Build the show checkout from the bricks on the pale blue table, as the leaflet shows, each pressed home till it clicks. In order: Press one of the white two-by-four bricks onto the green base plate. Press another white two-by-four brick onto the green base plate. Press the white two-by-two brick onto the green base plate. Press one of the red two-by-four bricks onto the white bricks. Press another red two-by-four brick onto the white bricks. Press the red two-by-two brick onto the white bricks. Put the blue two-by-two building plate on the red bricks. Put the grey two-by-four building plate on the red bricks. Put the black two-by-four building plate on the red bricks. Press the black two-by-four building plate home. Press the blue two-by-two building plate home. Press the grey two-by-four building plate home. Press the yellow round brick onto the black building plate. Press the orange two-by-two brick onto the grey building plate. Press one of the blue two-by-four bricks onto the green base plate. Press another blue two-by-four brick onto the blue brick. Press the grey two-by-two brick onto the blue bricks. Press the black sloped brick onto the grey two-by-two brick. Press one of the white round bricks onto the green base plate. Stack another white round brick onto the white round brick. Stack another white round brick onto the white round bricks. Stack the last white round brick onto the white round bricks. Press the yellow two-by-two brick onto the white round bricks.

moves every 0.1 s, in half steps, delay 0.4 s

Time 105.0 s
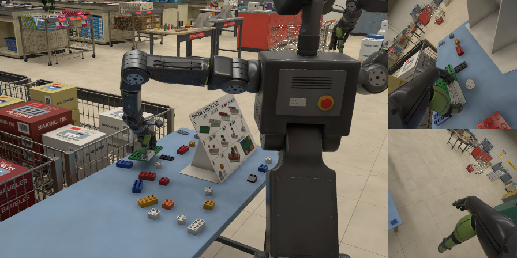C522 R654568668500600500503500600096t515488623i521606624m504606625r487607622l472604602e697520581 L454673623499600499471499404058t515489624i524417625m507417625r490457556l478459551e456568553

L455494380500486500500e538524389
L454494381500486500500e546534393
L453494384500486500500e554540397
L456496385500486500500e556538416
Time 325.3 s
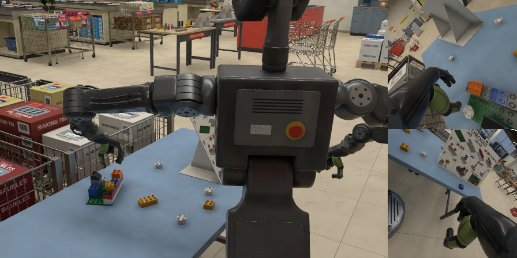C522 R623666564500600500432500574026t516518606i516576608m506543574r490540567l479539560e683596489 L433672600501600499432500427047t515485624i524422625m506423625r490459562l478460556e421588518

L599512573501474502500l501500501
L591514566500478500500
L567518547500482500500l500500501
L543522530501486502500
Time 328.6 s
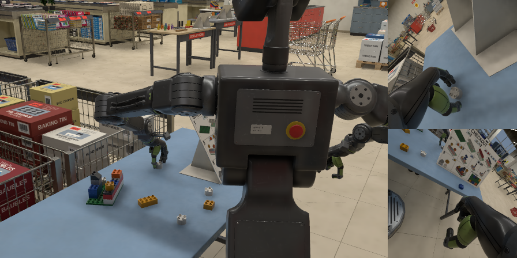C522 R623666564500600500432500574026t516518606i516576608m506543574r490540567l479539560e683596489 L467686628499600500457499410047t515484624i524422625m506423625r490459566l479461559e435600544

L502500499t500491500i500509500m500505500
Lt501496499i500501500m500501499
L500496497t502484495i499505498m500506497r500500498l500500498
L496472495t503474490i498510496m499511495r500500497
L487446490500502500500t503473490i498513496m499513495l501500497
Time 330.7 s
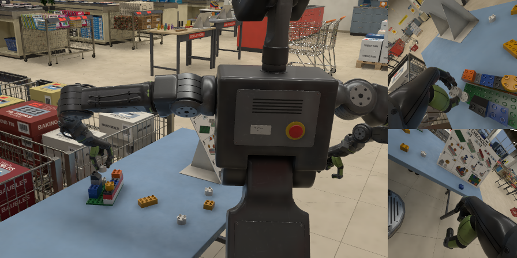C522 R623666564500600500432500574026t516518606i516576608m506543574r490540567l479539560e683596489 L415674587500600500425500434024t515472624i525433625m506434625r490458556l478458551e420588516

L499498496502500496500
L499500496502502493500
L500504497
L500504497
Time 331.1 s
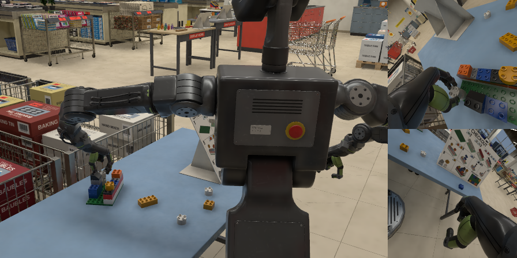C522 R623666564500600500432500574026t516518606i516576608m506543574r490540567l479539560e683596489 L415677587499600500424499435024t515472624i525433625m506434625r490458556l478458551e420588517

hold
hold
hold
L502498499502500499500
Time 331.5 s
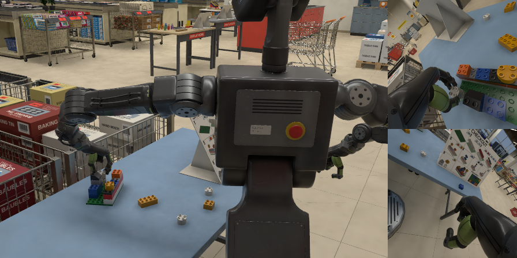C522 R623666564500600500432500573026t516518606i516576608m506543574r490540567l479539560e683596489 L415678586502600501423502436024t515472624i525433625m506434625r490458556l478458551e421589517

L503500500
L501502502
L501502502
L502504499
L502504499
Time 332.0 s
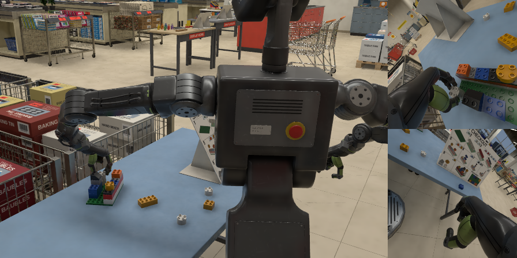C522 R623666564500600500432500574026t516518606i516576608m506543574r490540567l479539560e683596489 L415678586502600501423503436024t515472624i525433625m506434625r490458556l478458551e421590517

L500504497
L500506497
hold
L500506497
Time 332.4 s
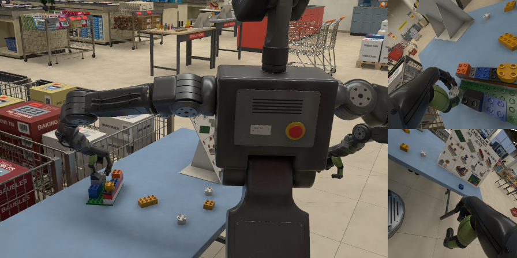C522 R623666564500600500432500574026t516518606i516576608m506543574r490540567l479539560e683596489 L415679587503600502423503436024t515472624i525433625m506434625r490458556l478458551e421590518

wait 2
L500512497
L499518496
L501520494
L499520493
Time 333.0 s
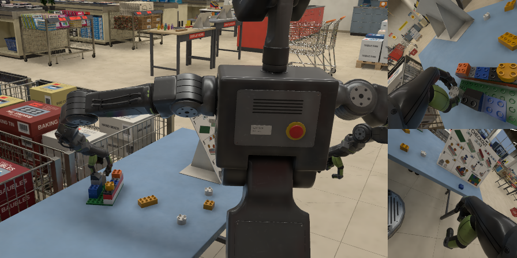C522 R623666564500600500432500574026t516518606i516576608m506543574r490540567l479539560e683596489 L415679587503600502423503436024t515472624i525433625m506434625r490458556l478458551e421591518

hold
L498518494
L499510496
L500500497
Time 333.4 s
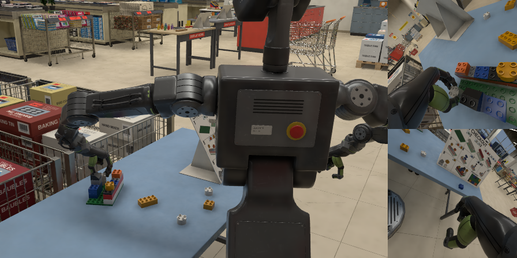C522 R623666564499600500432500574026t516518606i516576608m506543574r490540567l479539560e683596489 L415680587503600503423504436023t515472624i525433625m506434625r490458556l478458551e422592518

L502500499
L502500499500500500500
hold
hold
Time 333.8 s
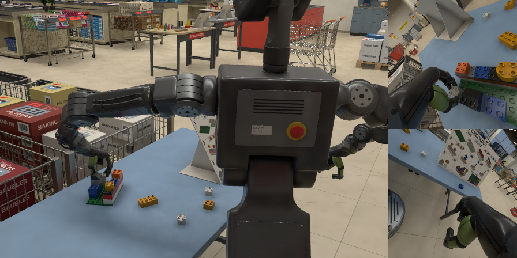C522 R623666564500600500432500574026t516518606i516576608m506543574r490540567l479539560e683596489 L415680586502600502423503436023t515472624i525433625m506434625r490458556l478458551e421591518

L500498497t501486496i499507498m500507498
L500494497t501500500i500500501m500501500
L502492499t500502500i500498500m500498500
L500486500t500504500i500496500m500496500
L502462499t500510500i500490500m500490500r500501502l500501501
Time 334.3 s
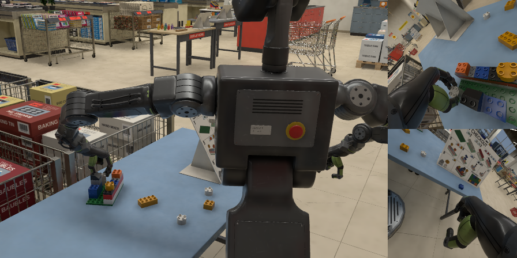C522 R623666564500600500432500573026t516518606i516576608m506543574r490540567l479539560e683596489 L415680586502600502423503436024t515472624i525433625m506434625r490458556l478458551e421591518

L505436496t500511500i499489500m500490500r500502506l501503503
L521424484500506500500t500507500i499494500m500494500r500501505l501502505
L541432468500514500500t500502500i499499500
L568460447500530500500r500500502l500500502
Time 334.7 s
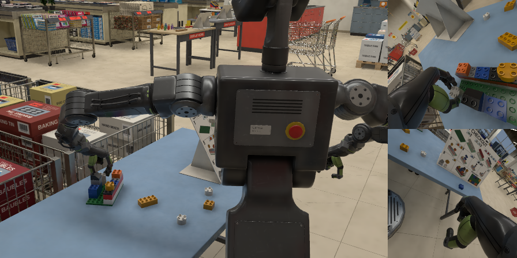C522 R623666564500600500432500573026t516518606i516576608m506543574r490540567l479539560e683596489 L415676586503600502423503436035t515478624i525428625m506428625r490458556l478459551e420589516

L590490430500546500500r500500502l500500502
L601506422498554501500r500500502
L600510420498554501500r500500502l501500502
L600508423500554500500r500500502
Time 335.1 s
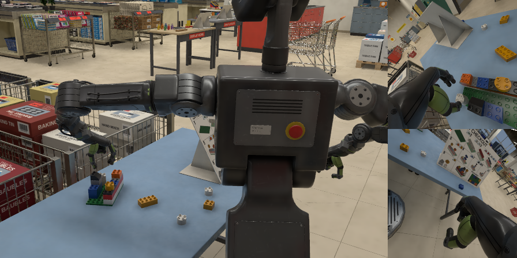C522 R623666564500600500432500573026t516518606i516576608m506543574r490540567l479539560e683596489 L421664582502600502419503442048t515485624i524422626m506422625r490459561l479461556e418578507

L601508422500554500500r500500502l500500502
L603508420500554500500r500500502
L603510418497554500500l500500501
L601510422498554501500
